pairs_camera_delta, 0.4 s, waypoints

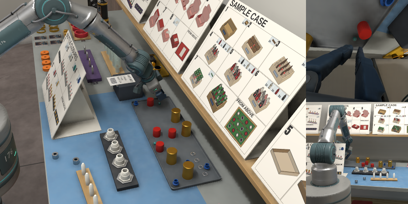R 33 -35 1570, 36 47 81, -36 -73 58, 13. Base. Camera 881, 2 -84 -54

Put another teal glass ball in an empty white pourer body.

position x=+0 y=+8 z=+5 | base forward=+0 left=+0 turn_left=+0.0
